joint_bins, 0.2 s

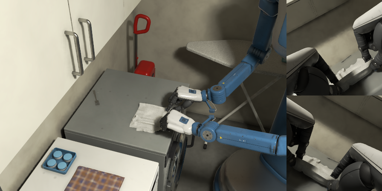R joints -18 13 -17 107 -69 -55 91, 588 -322 888, 55 -30 -78, 60 -51 62, 0, tips 21 53 178, 24 73 178, 9 64 89, -14 62 79, -31 60 72. L joints 31 14 -69 75 20 -1 21, 679 -228 888, 29 -57 -77, -49 60 -63, 0, tips 21 -53 178, 24 -74 179, 9 -64 89, -14 -61 79, -31 -60 71. Torso joints 614. Camera 1300 740 2044, -35 -68 -64, -89 46 0

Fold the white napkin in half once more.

129 130 132 138 142 128 114 0 128 128 128 128 128 128 128 128 128 128 128 128 128 128 128 133 127 128 134 130 116 130 1 128 128 128 128 128 128 128 128 128 128 128 128 128 128 128 128
